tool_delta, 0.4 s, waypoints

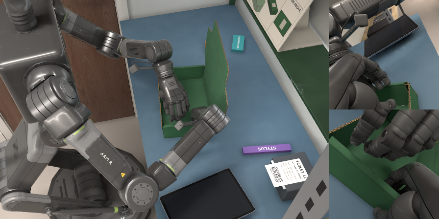R 77 1013 708, 0 100 0, -20 0 98, 23, tips 15 29 124, 21 67 125, 4 66 125, -13 62 122, -28 63 109. L -19 938 721, -1 98 -20, -46 17 87, 24, tips 15 -27 124, 21 -66 126, 4 -66 125, -12 -67 121, -27 -69 109. Base. Camera 1036, -3 78 62, 100 4 0

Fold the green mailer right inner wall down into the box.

R506495500500500514477t503533486i499479493m501489496r500499500l500500500 L506496501499502510501t500500500i500500500m500499500r500500500l500500500 B500500500
